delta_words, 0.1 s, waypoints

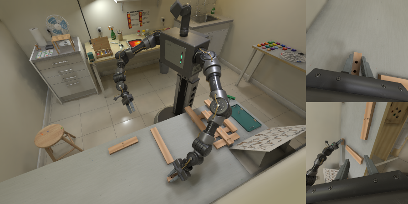R -178 820 684, 40 54 -74, -55 79 28, 44. L 91 933 245, -61 74 -27, -41 0 91, 23. Base. Camera 975, -1 73 69, 100 2 0

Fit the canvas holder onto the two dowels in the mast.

R right 6 up 54 away 57 tipnear 14 cw 2 tipright 4 L left 21 up 43 away 46 tipaway 6 cw 2 tipleft 4 close 23 B500500500
